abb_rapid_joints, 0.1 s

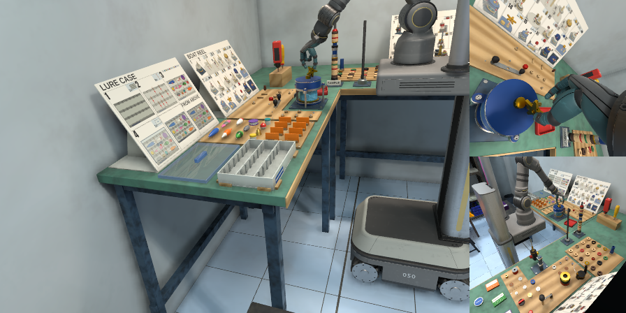R joints -13 10 3 130 -62 33 93, 438 29 955, -8 -10 -99, 89 -46 -3, 21, tips 12 15 105, 12 62 105, 5 37 62. Torso joints 587. Base. Camera 149 1429 1223, 40 -82 -42, -91 -39 -11
MoveAbsJ [-13.2,9.7,3.0,129.7,-62.0,32.9,92.8], vmax, fine, tool0;
g_MoveTo 21.4;
Set_thumb [12.4,15.5,104.7];
Set_index [12.4,62.4,105.1];
Set_middle [5.5,36.7,62.4];
Set_torso [586.6];
Set_base [0.0,0.0,0.0];

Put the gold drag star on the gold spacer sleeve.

MoveAbsJ [-13.5,10.5,3.8,127.5,-58.6,36.9,89.2], vmax, fine, tool0;
g_MoveTo 21.8;
Set_thumb [12.3,15.6,104.7];
Set_index [12.3,62.2,105.1];
Set_middle [5.4,36.7,62.5];
Set_base [-0.1,0.0,0.0];
